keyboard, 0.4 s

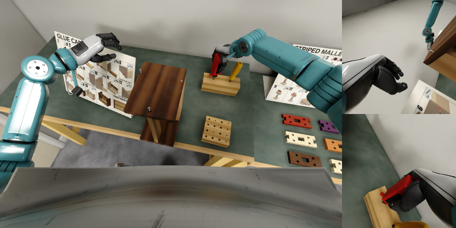R 222 520 537, 0 100 0, -29 0 96, 37, tips 15 17 124, 21 70 125, 4 70 125. L -196 359 439, 42 65 63, -62 72 -32, 21, tips 15 -29 124, 21 -64 126, 4 -65 125. Base. Head 0 62. Camera 1480, 0 88 47, 100 0 0

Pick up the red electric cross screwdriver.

R> a1 r5 s1 x16 thumb 2 21 -7 index -1 -13 -5 middle 0 -7 -3
